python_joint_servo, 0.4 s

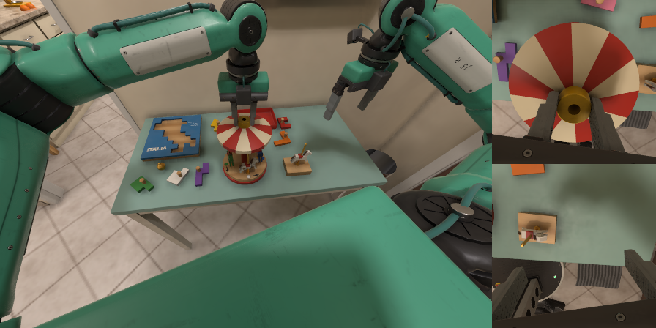R joints 67 83 -38 125 -74 115 -136, 385 -431 239, 0 0 -100, 0 -100 0, 110. L joints 102 -3 -83 88 102 -97 72, 468 -160 220, -1 0 -100, -34 -94 0, 34. Torso joints 514. Camera 123 -30 516, 55 -22 -81, -37 -93 0
right.servo_j([1.178, 1.457, -0.665, 2.185, -1.295, 2.012, -2.372])
right.gripper.move(0.110)
left.servo_j([1.786, -0.050, -1.444, 1.531, 1.784, -1.689, 1.258])
left.gripper.move(0.034)
torso.move(0.514)

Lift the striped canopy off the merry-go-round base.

left.servo_j([1.791, -0.051, -1.440, 1.526, 1.788, -1.696, 1.256])
left.gripper.move(0.024)
